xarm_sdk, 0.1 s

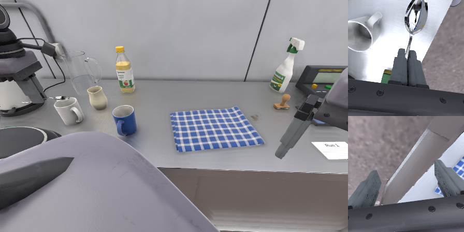R 341 6 241, 0 0 -100, 0 100 0, 94. L 82 624 188, 1 1 -100, -61 -79 -1, 6. Head 47 38. Camera 117 63 418, 54 58 -61, 73 -68 0
right.set_servo_cartesian([341.0, 5.7, 241.4, -180.0, 0.0, -180.0])
right.set_gripper_position(850)
left.set_servo_cartesian([81.9, 623.7, 187.6, -179.5, -0.1, -37.4])
left.set_gripper_position(57)
head.move(47.1, 37.8)

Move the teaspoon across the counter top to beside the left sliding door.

right.set_servo_cartesian([341.4, 5.4, 241.4, -180.0, 0.0, -180.0])
left.set_servo_cartesian([48.9, 624.7, 185.7, -180.0, 0.2, -39.1])
left.set_gripper_position(0)
